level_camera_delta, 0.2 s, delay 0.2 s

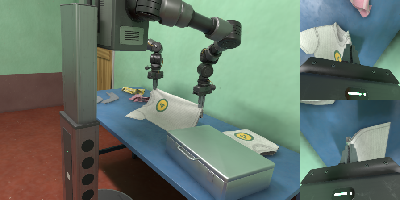R 326 391 1251, 4 100 3, -81 5 -58, 4. L 67 392 1608, 5 100 3, 81 -5 59, 4. Base. Camera 541, 2 29 96, 100 -8 0

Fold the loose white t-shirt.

R501485501501500498501 L502484501502501499501 B500500500
